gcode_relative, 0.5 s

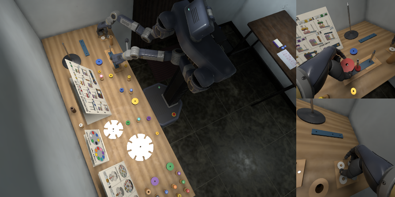R 382 -641 49, 10 15 -98, 84 -54 0, 25, tips 15 19 125, 15 75 125, 6 44 74, -10 40 66, -21 39 60. L 384 -326 135, -6 -42 -91, -99 13 0, 32, tips 15 -14 124, 14 -78 125, 6 -45 63, -10 -43 56, -22 -42 51. Base. Camera 656 430 1393, -26 -26 -93, -89 44 13

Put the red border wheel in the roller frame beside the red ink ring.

T1 G91 G1 X0.0 Y0.0 Z0.0 A0.0 B0.0 C0.0 S24.8
T2 G91 G1 X1.3 Y-0.2 Z-4.8 A0.0 B0.0 C0.0 S17.3
